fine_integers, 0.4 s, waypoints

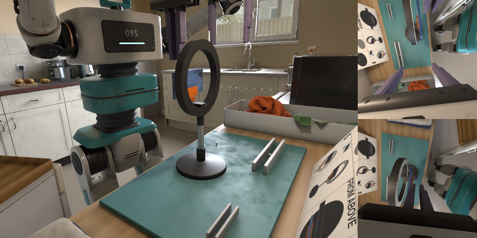R 371 -11 1155, 0 0 -100, -99 -15 0, 14. L 409 184 1194, 0 0 -100, -99 -15 0, 100. Base. Camera 815 -452 1161, -68 67 -29, 71 70 -4
37119,-1097,115459,-23770,20473,9,1442,40918,18399,119406,23787,-20508,36,9966,0,0,0

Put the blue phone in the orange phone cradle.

34318,-4831,115632,-23811,20500,44,1442,40935,18396,119401,23793,-20498,9,9966,-22,0,0
